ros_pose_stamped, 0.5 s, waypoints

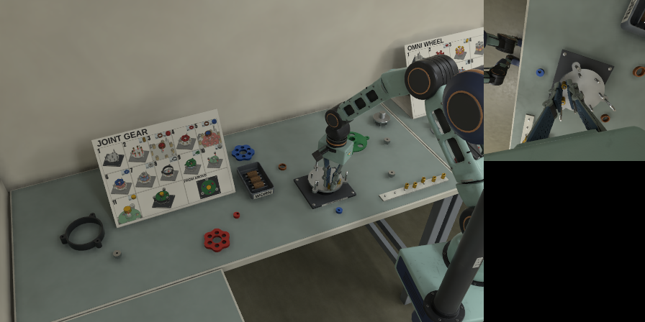R 504 207 76, 1 0 -100, 72 70 1, 13. Base. Camera -590 662 1224, 73 -11 -67, -16 -99 -2
pose: {position: {x: 0.5039, y: 0.2074, z: 0.0761}, orientation: {x: 0.390, y: 0.921, z: 0.001, w: 0.004}}
gripper: {position: 0.0132}
base: {forward: 0.0000, left: 0.0000, turn_left: 0.000}

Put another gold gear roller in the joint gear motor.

pose: {position: {x: 0.5039, y: 0.2073, z: 0.0942}, orientation: {x: 0.390, y: 0.921, z: 0.001, w: 0.004}}
gripper: {position: 0.0255}
